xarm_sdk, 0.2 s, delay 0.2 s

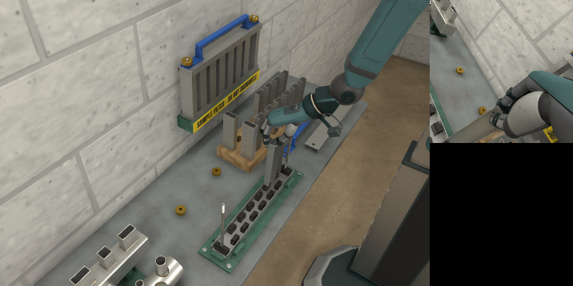R 255 -429 192, 3 -16 -99, 43 -89 16, 0, tips 18 46 122, 20 60 126, 4 52 124. Base. Camera 929 -134 844, -60 -43 -67, -59 81 0
arm.set_servo_cartesian([254.9, -428.6, 191.6, 170.8, 2.6, 25.3])
arm.set_gripper_position(0)
arm.move_thumb(18.2, 45.8, 122.1)
arm.move_index(20.3, 60.0, 126.3)
arm.move_middle(4.1, 52.2, 124.2)
base.move(0.0, 0.0, 0.0)

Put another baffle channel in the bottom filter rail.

arm.set_servo_cartesian([255.2, -429.2, 181.3, 170.8, 2.6, 25.4])
arm.move_thumb(14.7, 54.8, 118.1)
arm.move_index(20.3, 54.7, 124.8)
arm.move_middle(4.4, 46.5, 121.1)
